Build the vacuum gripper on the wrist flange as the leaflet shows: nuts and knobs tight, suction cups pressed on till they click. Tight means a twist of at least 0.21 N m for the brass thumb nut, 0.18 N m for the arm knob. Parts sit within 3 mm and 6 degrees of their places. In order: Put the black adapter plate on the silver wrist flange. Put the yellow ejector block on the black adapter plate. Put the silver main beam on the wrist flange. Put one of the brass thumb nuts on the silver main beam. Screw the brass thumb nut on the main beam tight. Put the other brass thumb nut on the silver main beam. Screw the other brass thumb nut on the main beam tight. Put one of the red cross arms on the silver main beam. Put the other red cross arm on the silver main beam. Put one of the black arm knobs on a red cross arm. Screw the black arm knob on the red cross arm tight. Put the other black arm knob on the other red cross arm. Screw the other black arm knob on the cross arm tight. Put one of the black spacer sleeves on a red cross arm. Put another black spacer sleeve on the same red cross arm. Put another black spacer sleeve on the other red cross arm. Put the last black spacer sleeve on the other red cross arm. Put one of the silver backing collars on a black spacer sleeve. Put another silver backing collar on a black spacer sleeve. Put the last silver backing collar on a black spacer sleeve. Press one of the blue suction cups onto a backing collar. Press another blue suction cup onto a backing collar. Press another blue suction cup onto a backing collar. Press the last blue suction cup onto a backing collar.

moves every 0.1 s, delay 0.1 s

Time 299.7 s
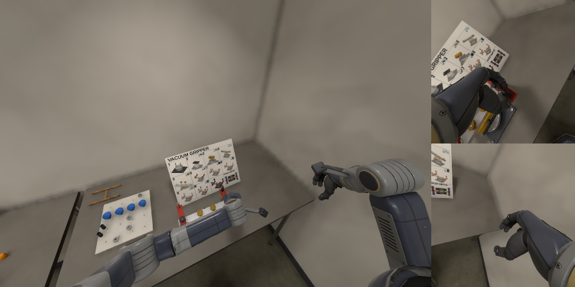C537 R591608326500600500533500594044t515518624i524576625m506576625r490540566l478539559e606612252 L523666339499600502489502401028t515475624i524432625m507432625r490459563l478461558e446623282

L498469499501499500500r500500502e500492511
L496461499500497500500r500500502e503490512
L488457498500493500500e501491511
L477458498500491500500
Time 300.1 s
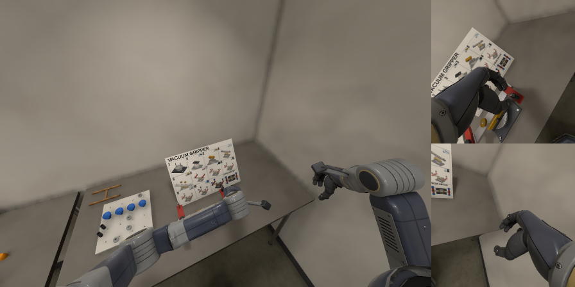C537 R591608326500600500533500594044t515518624i524576625m506576625r490540566l478539559e606612252 L521652339500600503492503400028t515475624i524432625m507432625r490459566l478461559e446621286

L464470498499490500500
L453485497499489500500
L447499496500489500500
L447508496500489500500e474514475
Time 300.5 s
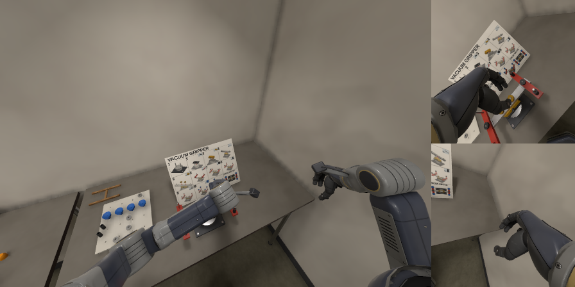C537 R591608326500600500533500594044t515518624i524576625m506576625r490540566l478539559e606612252 L505641338500600503508503400028t515475624i524432625m507432625r490459566l478461560e441621285

L448511496499489501500
L449511496499489501500
L449512496500489500500
L449512497500490500500e488513464
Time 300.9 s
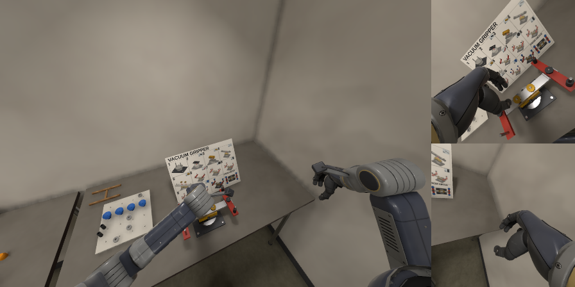C537 R591608326500600500533500594044t515518624i524576625m506576625r490540566l478539559e607612252 L482646337499600502524502403028t515475624i524432625m507432625r490459566l478461560e431628272

L448512496500490501500e492510465
L448512496500489501500
L450512496500489500500
L451511496500489500500
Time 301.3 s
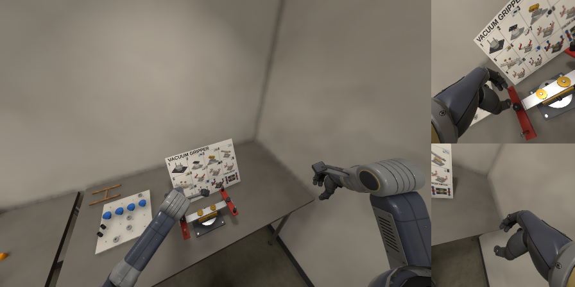C537 R591608327500600500533500594044t515518624i524576625m506576625r490540566l478539559e607612253 L460651336499600501540502408028t515475624i524432625m507432625r490459566l478461560e428633256

L450510496500489500500
L449510496500489500500
L448510497500489501500
L449511498499490501500e502501492
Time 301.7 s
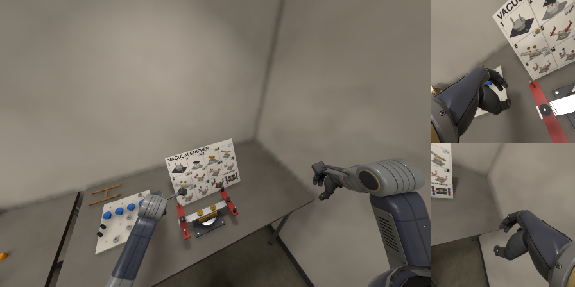C537 R591608327500600500533500594044t515518624i524576625m506576625r490540566l478539559e607612253 L438656335499600501554501416028t515475624i524432625m507432625r490459566l478461560e433636243

L449512497500490500500e498500495
L447512497500489500500e497500497
L448511497500489500500e495499500
L450510497500489500500e491498502
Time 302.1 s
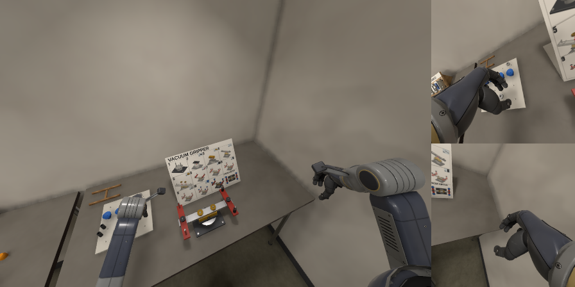C537 R591607327500600500533500594044t515518624i524576625m506576625r490540566l478539559e607612253 L415661335499600500567500426028t515475624i524432625m507432625r490459566l478461560e433636240

L450510496500489500500e487497503
L450511496500489500500e485497504
L449511497500489501500e483496505
L449511497500490500500e481494506
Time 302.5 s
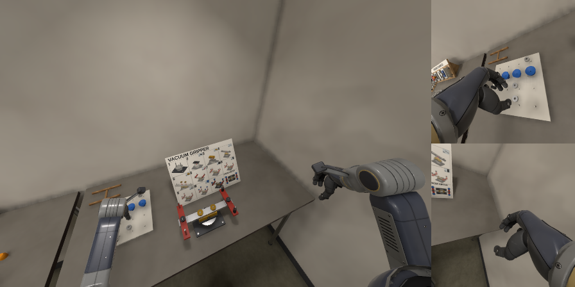C537 R591608327500600500533500594044t515518624i524576625m506576625r490540566l478539559e607612253 L393666334500600499579500438028t515475624i524432625m507432625r490459566l478461560e428635242

L450511497501490500500e480493507
L451513497501489500500e479492508
L453515497500489501500
L457516498500490501500
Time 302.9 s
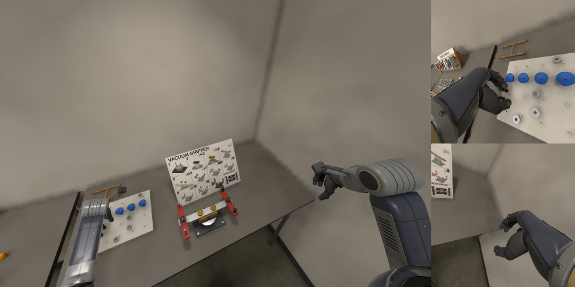C537 R591608327500600500533500594044t515518624i524576625m506576625r490540566l478539559e607612253 L371672333500600499588500452028t515475624i524432625m507432625r490459566l478461560e420632245

L466518498500492500500
L476519498500493500500
L487518498
L496514498501498501500
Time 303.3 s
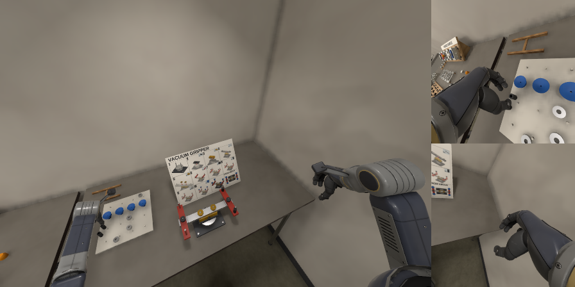C537 R591608327500600500533500594044t515518624i524576625m506576625r490540566l478539559e607612252 L358681332500600499593499462028t515475624i524432625m507432625r490459566l478461560e413629249

L499508498
hold
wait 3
L501499499
hold
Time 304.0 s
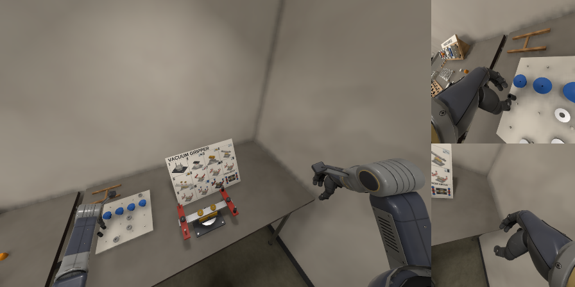C537 R591608327500600500533500594044t515518624i524576625m506576625r490540566l478539559e607612252 L357684332500600500593500463028t515475624i524432625m507432625r490459566l478461560e414629250

L501500499
hold
hold
hold
L500505498
